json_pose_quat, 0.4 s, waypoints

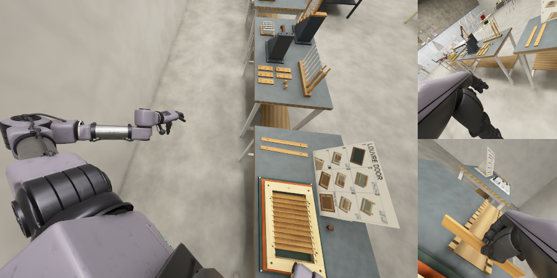R 176 -546 78, -3 -2 -100, -82 -57 3, 0, tips 15 41 124, 21 56 125, 5 55 125, -12 41 58, -27 38 54. L 361 437 260, 0 0 -100, -100 0 0, 96, tips 15 12 123, 26 -105 124, 5 -106 125, -16 -106 122, -40 -102 103. Base. Camera 204 40 954, 30 27 -92, 67 -74 0
{"right": {"position": [0.176, -0.546, 0.078], "rotation": [0.016, 0.887, -0.462, -0.006], "gripper": 0.000, "thumb": [0.015, 0.041, 0.124], "index": [0.021, 0.056, 0.125], "middle": [0.005, 0.055, 0.125], "ring": [-0.012, 0.041, 0.058], "little": [-0.027, 0.038, 0.054]}, "left": {"position": [0.361, 0.437, 0.260], "rotation": [0.000, 0.707, -0.707, 0.000], "gripper": 0.096, "thumb": [0.015, 0.012, 0.123], "index": [0.026, -0.105, 0.124], "middle": [0.005, -0.106, 0.125], "ring": [-0.016, -0.106, 0.122], "little": [-0.040, -0.102, 0.103]}, "base": [0.000, 0.000, 0.000]}

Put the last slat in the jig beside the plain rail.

{"right": {"position": [0.235, -0.520, 0.092], "rotation": [-0.114, 0.880, -0.458, 0.053], "thumb": [0.020, 0.071, 0.109], "index": [0.020, 0.041, 0.119], "middle": [0.005, 0.042, 0.118], "ring": [-0.012, 0.042, 0.056], "little": [-0.027, 0.039, 0.052]}}
